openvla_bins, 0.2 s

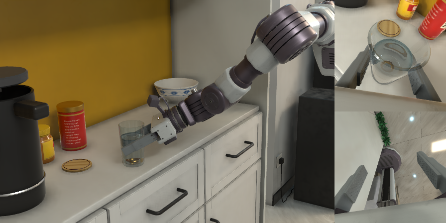R 294 -331 1882, 3 96 29, 57 -26 78, 104. L -108 91 1210, -87 47 14, 0 -29 96, 63. Camera 484, -3 -96 -29

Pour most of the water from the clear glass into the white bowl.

128 128 128 128 128 128 255 128 128 128 128 128 128 121
